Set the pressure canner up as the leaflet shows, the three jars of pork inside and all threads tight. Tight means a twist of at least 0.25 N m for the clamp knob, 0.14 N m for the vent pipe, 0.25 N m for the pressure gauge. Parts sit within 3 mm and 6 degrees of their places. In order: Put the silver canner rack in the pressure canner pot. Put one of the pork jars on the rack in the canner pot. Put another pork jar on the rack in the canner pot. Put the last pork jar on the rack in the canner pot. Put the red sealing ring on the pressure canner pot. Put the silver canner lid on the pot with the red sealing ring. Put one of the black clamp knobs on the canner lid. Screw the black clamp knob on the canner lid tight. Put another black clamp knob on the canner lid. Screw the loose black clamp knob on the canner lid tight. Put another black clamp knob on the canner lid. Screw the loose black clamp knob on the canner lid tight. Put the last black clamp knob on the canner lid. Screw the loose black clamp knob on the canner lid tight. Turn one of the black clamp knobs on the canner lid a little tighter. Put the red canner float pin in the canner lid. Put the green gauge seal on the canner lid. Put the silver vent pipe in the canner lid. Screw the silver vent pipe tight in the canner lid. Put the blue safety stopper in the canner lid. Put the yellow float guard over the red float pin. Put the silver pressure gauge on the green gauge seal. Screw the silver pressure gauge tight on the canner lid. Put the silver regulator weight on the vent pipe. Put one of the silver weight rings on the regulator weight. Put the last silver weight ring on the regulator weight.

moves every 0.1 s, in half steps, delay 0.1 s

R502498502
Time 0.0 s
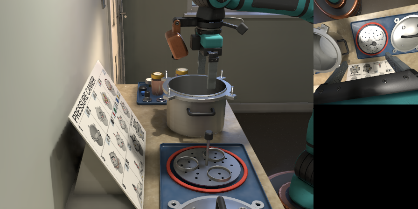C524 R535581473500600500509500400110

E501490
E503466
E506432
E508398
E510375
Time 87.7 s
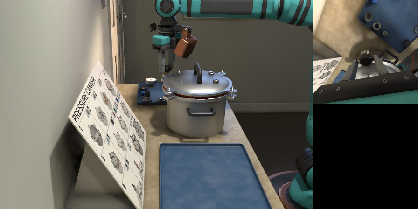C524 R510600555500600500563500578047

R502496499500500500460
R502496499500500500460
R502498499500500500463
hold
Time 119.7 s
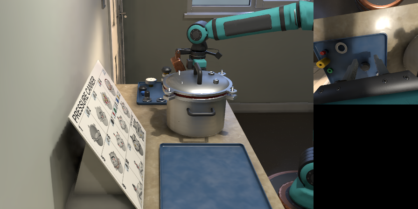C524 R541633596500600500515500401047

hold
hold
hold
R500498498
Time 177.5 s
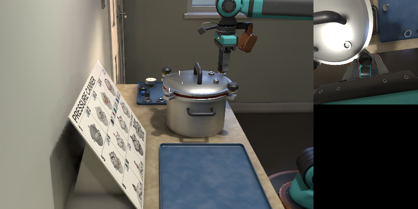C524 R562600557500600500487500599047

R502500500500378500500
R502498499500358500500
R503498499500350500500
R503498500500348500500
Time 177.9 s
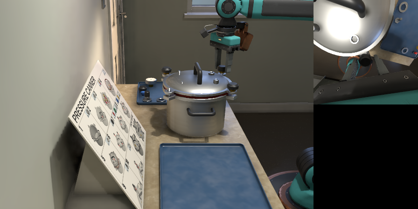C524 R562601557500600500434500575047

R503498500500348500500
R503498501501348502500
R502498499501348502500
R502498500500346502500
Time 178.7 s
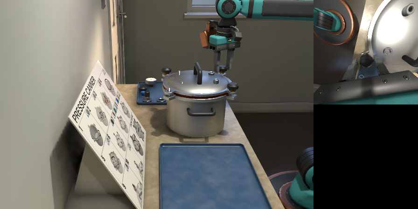C524 R562601557500600500426500433047

R503500500500348500500
R503498501500348500500
R502498499498348501500
R502498500498348500500
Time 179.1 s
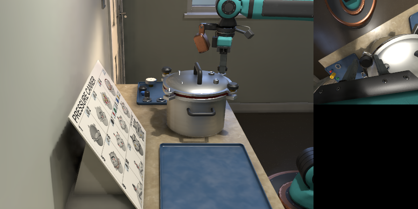C524 R563601557500600501495501400047

R502498500500346500500
R502496500500346500500
R502496501500346500500
R502496501500348500500
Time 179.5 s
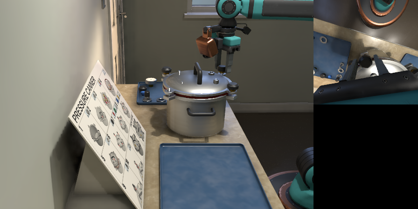C524 R563601557500600500568500427047

R501498501500348500500
R502498499500348500500
R502498499500348500500
R502498500500348500500
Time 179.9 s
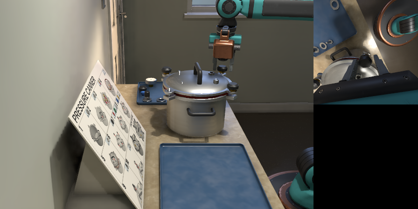C524 R563601557500600500600500496047

R502498500500348500500
R502498501500354500500
R502498501500390500500
hold
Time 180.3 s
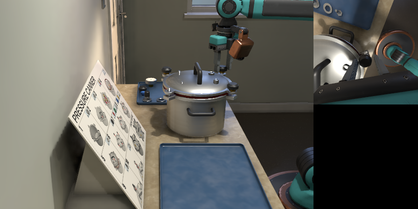C524 R563601557500600500574501567047

hold
R502498499
hold
hold
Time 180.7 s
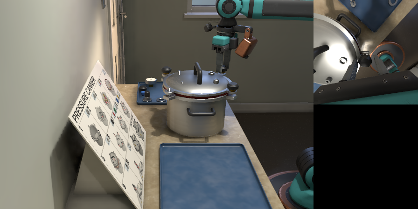C524 R562601557500600500559500581047

R503498500500500500460
R503498500500500500460
R503498500500500500461
hold
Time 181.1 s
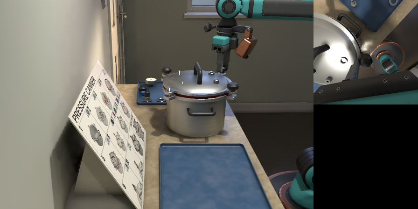C524 R562601557500600500559501581036

R503498500500506500500
R503498500500544500500
R503498500500586500500
R504498502500624500500
R504498501500642500500
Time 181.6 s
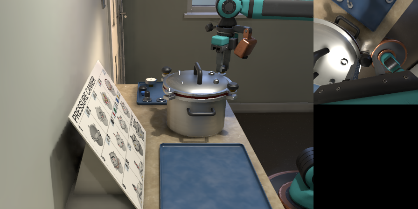C524 R562601556500600500576500565036

R503498502500650500500
R504498502500654500500
R504498501500654500500
R504498502500654500500
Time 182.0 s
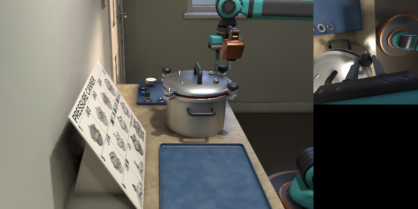C524 R562601556500600500600500495036

R504498501500654500500
R505496502500654500500
R505496501500656500500
R507496502500656500500
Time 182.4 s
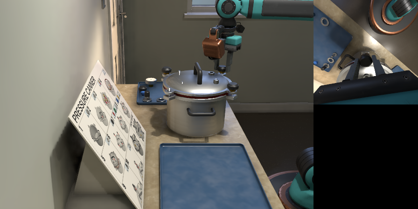C524 R562601556500600500567500426036

R506496502500656500500
R506496501498654499500
R506496501498654500500
R506496500498654500500
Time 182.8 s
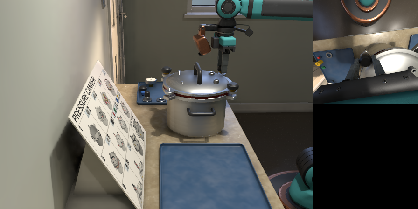C524 R562601557500600500494500400036

R506496501498654500500
R506496500500654500500
R506496499500654500500
R507496499500654500500
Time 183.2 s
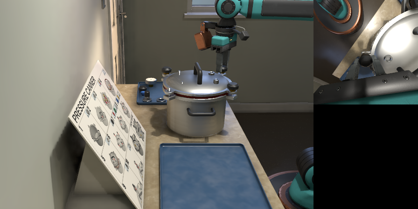C524 R562601557500600500425500434036

R506496499499654502500
R505496498499654502500
R504496499500656500500
R504496498500656500500
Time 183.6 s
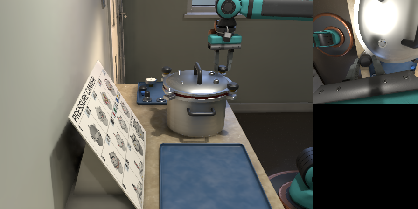C524 R562601557500600500400500507036

R504496499500656500500
R504496499500654500500
R503496498500654500500
R504496499500646500500
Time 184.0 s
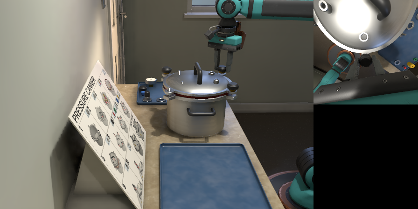C524 R562601557500600500435500576036

R503496499500610500500
hold
hold
hold
